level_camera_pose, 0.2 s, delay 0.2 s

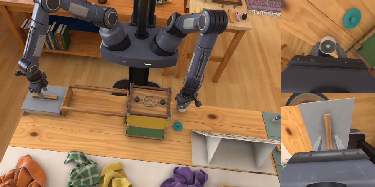R -471 1022 695, 0 100 0, 9 0 100, 42. L 303 1071 667, 0 100 0, -91 0 -42, 55. Camera 1122, 5 82 57, 100 -6 0
R382756424500600500509500600042 L576768417500600500409500458055

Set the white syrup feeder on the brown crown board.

L575741417500600500409500458045
